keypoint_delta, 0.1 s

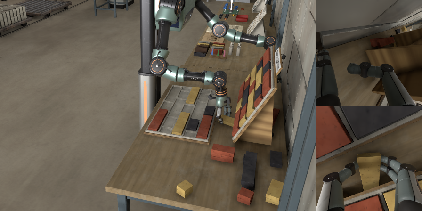R 358 908 1526, 19 98 2, 57 -13 81, 44, tips 0 -30 145, 12 30 146, -12 30 146. L 691 792 1807, -1 65 -76, -60 -61 -51, 54, tips 0 -28 107, 12 -94 136, -12 -103 128. Base. Camera 1791, 0 48 88, 100 0 0

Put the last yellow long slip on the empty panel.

R506498493508499514492502490t500529489i500477493m500476493 L500500500503503503497497499t500500500i500501500m500500500
